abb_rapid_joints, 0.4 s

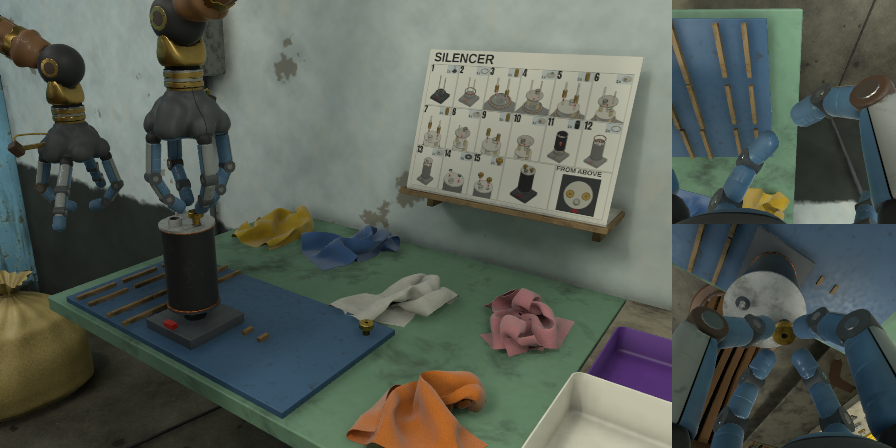R joints 24 88 -121 114 74 -63 -161, 520 -24 256, 0 -1 -100, -25 -97 1, 31, tips 0 -25 179, 25 0 179, 0 25 179, -25 0 178. L joints 65 77 -126 113 61 -63 15, 513 325 170, 0 0 -100, -70 71 0, 24, tips 0 22 163, 146 0 157, 0 -22 163, -146 0 158. Torso joints 621. Base. Camera -64 -776 540, 74 58 -33, 61 -79 0
T_ROB_R: MoveAbsJ [23.9,87.5,-121.0,113.6,73.8,-63.2,-161.2], vmax, fine, tool0;
T_ROB_R: g_MoveTo 31.0;
T_ROB_R: Set_thumb [0.0,-25.3,178.5];
T_ROB_R: Set_index [25.0,0.2,178.9];
T_ROB_R: Set_middle [-0.1,25.3,178.7];
T_ROB_R: Set_ring [-25.4,0.3,178.4];
T_ROB_L: MoveAbsJ [64.8,77.4,-126.5,113.4,61.0,-63.2,14.5], vmax, fine, tool0;
T_ROB_L: g_MoveTo 24.0;
T_ROB_L: Set_thumb [0.0,22.0,163.3];
T_ROB_L: Set_index [145.9,0.2,157.3];
T_ROB_L: Set_middle [-0.1,-21.6,163.4];
T_ROB_L: Set_ring [-145.7,-0.1,157.9];
Set_torso [621.1];
Set_base [0.0,0.0,0.0];

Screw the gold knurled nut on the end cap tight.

T_ROB_R: MoveAbsJ [23.7,86.2,-122.0,112.3,72.6,-62.6,-161.4], vmax, fine, tool0;
T_ROB_R: g_MoveTo 31.3;
T_ROB_R: Set_thumb [0.0,-25.4,178.6];
T_ROB_R: Set_index [25.3,0.2,179.1];
T_ROB_R: Set_middle [-0.1,25.7,178.7];
T_ROB_R: Set_ring [-25.8,0.3,178.4];
T_ROB_L: g_MoveTo 24.1;
T_ROB_L: Set_thumb [0.0,22.1,163.3];
T_ROB_L: Set_index [145.2,0.2,157.9];
T_ROB_L: Set_middle [-0.1,-21.7,163.3];
T_ROB_L: Set_ring [-145.0,-0.1,157.8];
